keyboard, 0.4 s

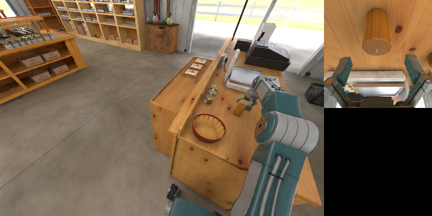R 525 503 539, 18 94 29, -88 2 48, 70. Base. Head 30 45. Camera 1485, 0 71 71, 100 0 0

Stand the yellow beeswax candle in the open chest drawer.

> d2 r1 w5 i1 e1
